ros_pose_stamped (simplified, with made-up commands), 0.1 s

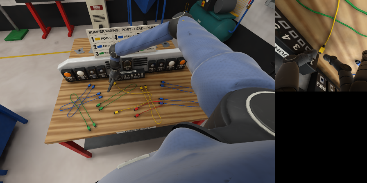R 878 -250 914, 24 3 -97, -49 86 -10, 73, tips 0 -23 175, 15 126 155, -15 18 178. Base. Head -30 53. Camera 122 -44 1749, 52 -31 -80, -51 -86 0
pose: {position: {x: 0.8779, y: -0.2496, z: 0.9142}, orientation: {x: -0.260, y: 0.958, z: -0.017, w: 0.123}}
gripper: {position: 0.0729}
thumb: {thumb_x: 0.0000, thumb_y: -0.0235, thumb_z: 0.1752}
index: {index_x: 0.0152, index_y: 0.1260, index_z: 0.1555}
middle: {middle_x: -0.0152, middle_y: 0.0179, middle_z: 0.1781}
base: {forward: 0.0000, left: 0.0000, turn_left: 0.000}
head: {pan: -0.532, tilt: 0.918}

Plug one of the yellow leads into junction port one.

pose: {position: {x: 0.8804, y: -0.2517, z: 0.9140}, orientation: {x: -0.260, y: 0.958, z: -0.015, w: 0.121}}
gripper: {position: 0.0894}
thumb: {thumb_x: 0.0000, thumb_y: -0.0379, thumb_z: 0.1772}
index: {index_x: 0.0152, index_y: 0.1263, index_z: 0.1553}
middle: {middle_x: -0.0152, middle_y: 0.0229, middle_z: 0.1778}
base: {forward: 0.0000, left: -0.0001, turn_left: 0.000}
